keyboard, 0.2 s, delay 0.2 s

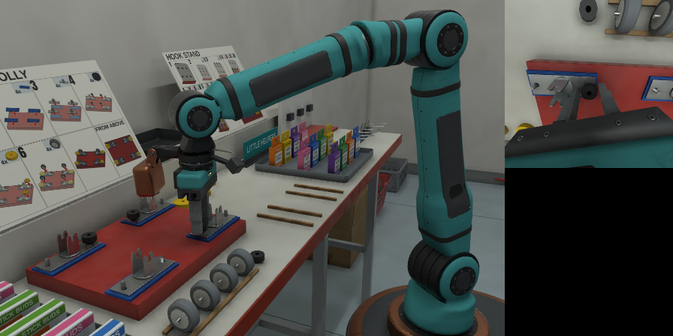R -112 386 863, 0 100 0, -20 0 -98, 36. Base. Camera 447, -1 30 95, 100 2 0

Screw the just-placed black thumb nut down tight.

> q24
